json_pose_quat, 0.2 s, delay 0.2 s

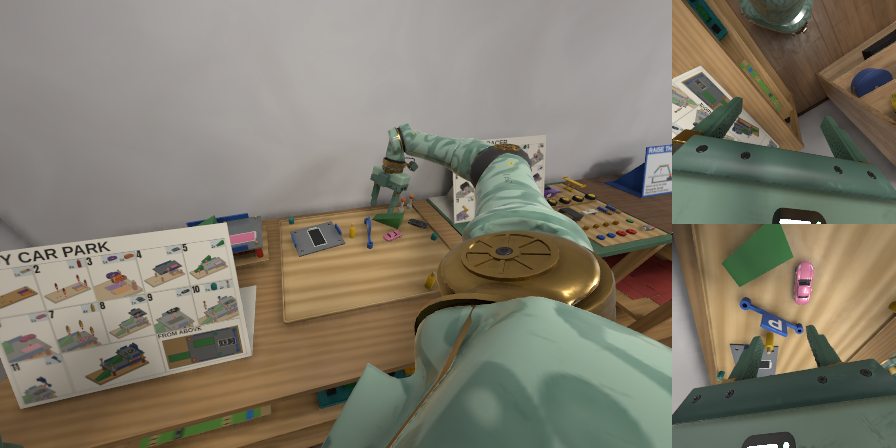R 383 -658 128, 4 20 -98, -98 21 0, 60. L 387 138 263, -1 -1 -100, -1 100 -1, 110. Base. Head -54 39. Camera 143 -70 542, 46 -63 -62, -81 -59 0
{"right": {"position": [0.383, -0.658, 0.128], "rotation": [0.080, -0.624, 0.775, 0.064], "gripper": 0.060}, "left": {"position": [0.387, 0.138, 0.263], "rotation": [0.003, 0.004, -1.000, 0.003], "gripper": 0.110}, "base": [0.000, 0.000, 0.000], "head": [-0.941, 0.672]}

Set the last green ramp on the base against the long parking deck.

{"right": {"position": [0.373, -0.699, 0.114], "rotation": [0.123, -0.349, 0.928, 0.045]}}
